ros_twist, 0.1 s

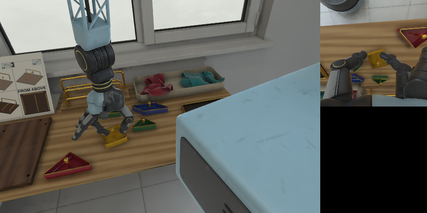R 617 220 123, 0 0 -100, 36 93 0, 34, tips 0 -30 176, 30 125 157, 0 28 178, -30 125 157. Camera 63 298 611, 72 -35 -60, -46 -89 -4

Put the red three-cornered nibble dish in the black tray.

twist: {linear: {x: 0.017, y: 0.223, z: -0.010}, angular: {x: 0.00, y: 0.00, z: 0.00}}
gripper: {position: 0.035}
thumb: {thumb_x: 0.000, thumb_y: 0.000, thumb_z: 0.000}
index: {index_x: 0.000, index_y: 0.000, index_z: 0.000}
middle: {middle_x: 0.000, middle_y: 0.000, middle_z: 0.000}
ring: {ring_x: 0.000, ring_y: 0.000, ring_z: 0.000}
